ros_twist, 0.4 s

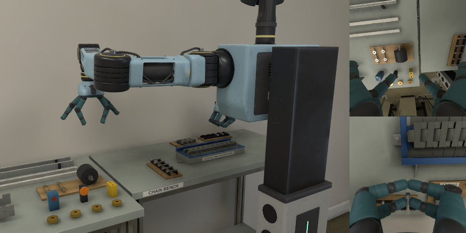R 456 -174 84, -2 0 -100, 1 100 0, 0, tips 19 -6 108, 19 7 108, -19 9 109, -19 -8 109. L 372 474 221, 0 0 -100, -11 -99 0, 112, tips 19 92 115, 19 -91 115, -19 -32 131, -19 31 132. Base. Camera -739 828 483, 83 -51 -22, -52 -85 1

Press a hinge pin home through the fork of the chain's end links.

right_twist: {linear: {x: -0.152, y: 0.026, z: -0.009}, angular: {x: -0.01, y: 0.05, z: 0.02}}
right_gripper: {position: 0.000}
right_thumb: {thumb_x: 0.000, thumb_y: 0.000, thumb_z: 0.000}
right_index: {index_x: 0.000, index_y: 0.000, index_z: 0.000}
right_middle: {middle_x: 0.000, middle_y: 0.000, middle_z: 0.000}
right_ring: {ring_x: 0.000, ring_y: 0.000, ring_z: 0.000}
left_twist: {linear: {x: 0.000, y: 0.000, z: 0.000}, angular: {x: 0.00, y: 0.00, z: 0.00}}
left_gripper: {position: 0.112}
left_thumb: {thumb_x: 0.000, thumb_y: 0.000, thumb_z: 0.000}
left_index: {index_x: 0.000, index_y: 0.000, index_z: 0.000}
left_middle: {middle_x: 0.000, middle_y: 0.000, middle_z: 0.000}
left_ring: {ring_x: 0.000, ring_y: 0.000, ring_z: 0.000}
cmd_vel: {linear: {x: 0.000, y: 0.000}, angular: {z: 0.000}}
